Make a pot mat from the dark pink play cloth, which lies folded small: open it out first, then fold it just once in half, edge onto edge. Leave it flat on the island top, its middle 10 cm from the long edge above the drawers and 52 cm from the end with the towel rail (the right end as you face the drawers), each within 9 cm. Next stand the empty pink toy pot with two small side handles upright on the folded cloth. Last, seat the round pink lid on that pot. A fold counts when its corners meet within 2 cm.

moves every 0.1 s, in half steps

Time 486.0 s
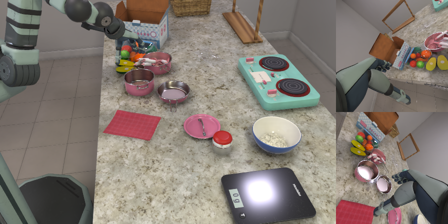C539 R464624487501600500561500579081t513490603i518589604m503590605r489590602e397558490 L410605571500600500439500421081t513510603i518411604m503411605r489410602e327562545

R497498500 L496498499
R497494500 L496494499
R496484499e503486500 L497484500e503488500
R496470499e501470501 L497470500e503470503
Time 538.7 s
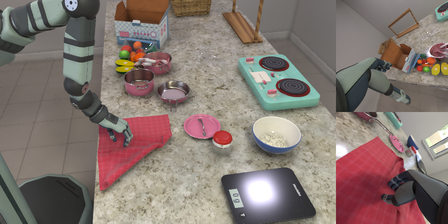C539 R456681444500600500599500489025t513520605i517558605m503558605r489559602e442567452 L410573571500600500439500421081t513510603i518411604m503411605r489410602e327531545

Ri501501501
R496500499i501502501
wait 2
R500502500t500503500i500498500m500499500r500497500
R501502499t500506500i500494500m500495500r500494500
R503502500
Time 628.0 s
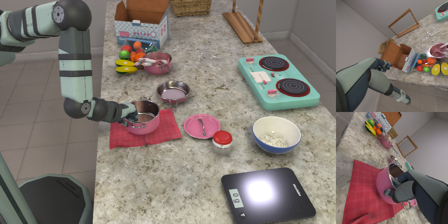C539 R463670452511598517555479581000t514531604i518543606m505540604r489540602e439571439 L410573571500600500439500421081t513510603i518411604m503411605r489410602e327531545

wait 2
R497498500
R497502500
R497508500
R496510499
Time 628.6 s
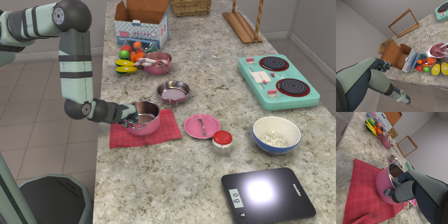C539 R463671452511598517555479581000t514531604i518543606m505540604r489540602e439572438 L410573571500600500439500421081t513510603i518411604m503411605r489410602e327531545

R496510499
R496508499
R497508500
R497508500
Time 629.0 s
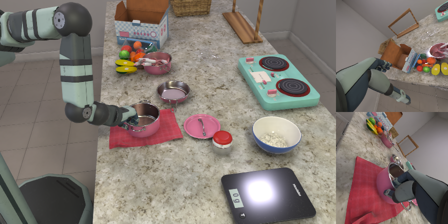C539 R463673452511598517555479581000t514531604i518543606m505540604r489540602e439573437 L410573571500600500439500421081t513510603i518411604m503411605r489410602e327531545

R497510500t499532482m499495497r502493496
R496510499
R496510499500502500500
R497496500500500500500
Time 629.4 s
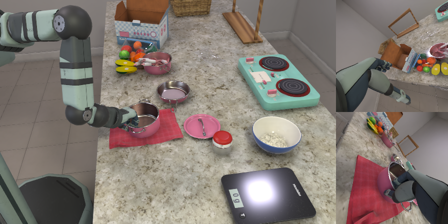C539 R463675452512598518555479581000t513531604i518542606m503540603r490539602e439575436 L410573571500600500439500421081t513510603i518411604m503411605r489410602e327531545

R497496500500500500500r501495497
hold
hold
hold
